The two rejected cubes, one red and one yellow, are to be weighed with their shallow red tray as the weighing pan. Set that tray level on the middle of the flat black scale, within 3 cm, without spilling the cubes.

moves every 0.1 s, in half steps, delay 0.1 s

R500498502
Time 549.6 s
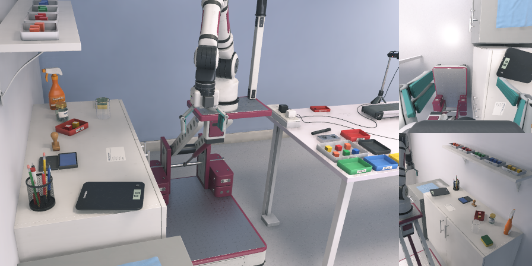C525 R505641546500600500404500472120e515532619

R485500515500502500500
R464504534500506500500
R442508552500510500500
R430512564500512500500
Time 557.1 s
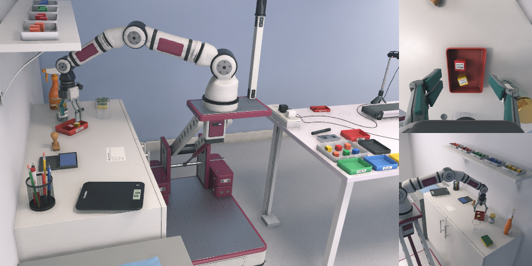C525 R358687678500600500413500549095e437588671

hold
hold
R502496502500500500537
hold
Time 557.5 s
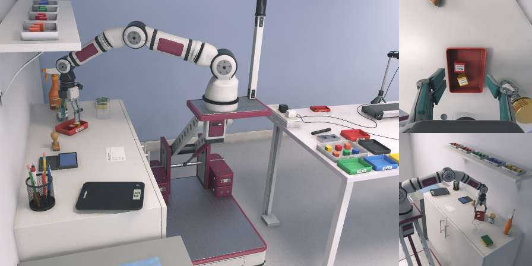C525 R358687678500600500413500549083e437588671

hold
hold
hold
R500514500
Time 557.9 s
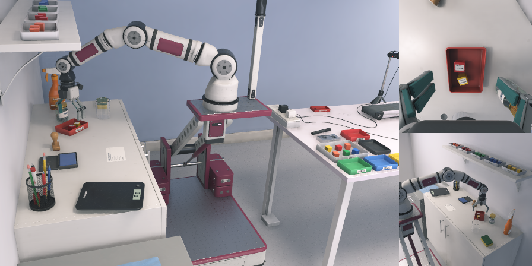C525 R358687678500600500413500549120e437588671

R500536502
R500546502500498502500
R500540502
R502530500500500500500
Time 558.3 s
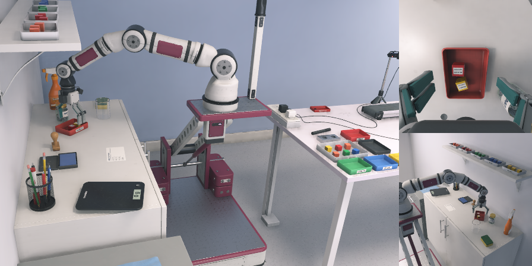C525 R358694678500600500413500549120e436593671

R502524500
R502516500
R502510500
hold
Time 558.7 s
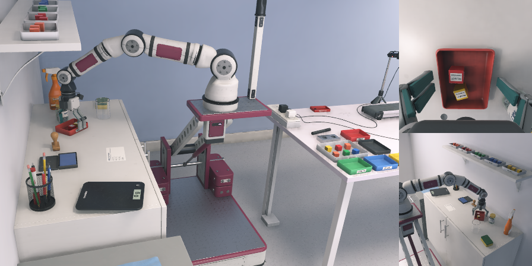C525 R358700678500600500413500549120e435597671

hold
R502498502500500500463
hold
hold
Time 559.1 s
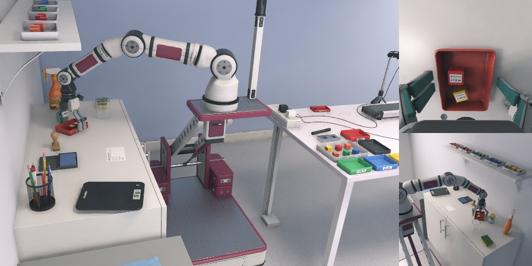C525 R358701678500600500413500549120e435598671

R502496500
hold
hold
hold
hold
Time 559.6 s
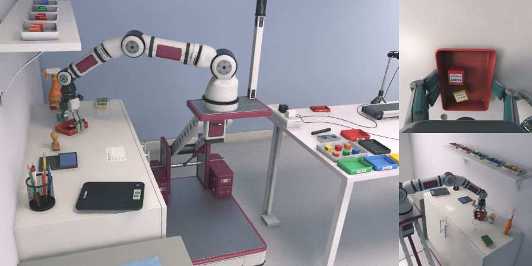C525 R358701678500600500413500549094e435598671

R502488500
R502476500
R502458500
R502448500
R500444502
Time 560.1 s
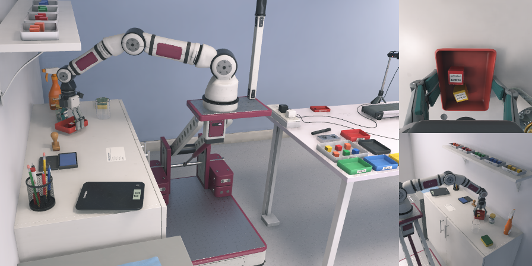C525 R358696678500600500413500549094e436594671

R502450502
R502468500
hold
hold
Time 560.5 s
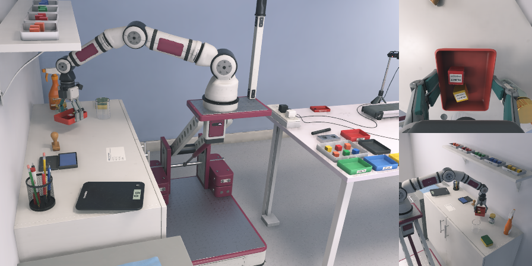C525 R358687678500600500413500549094e437588671

hold
R519484489
R536472474
R547468453
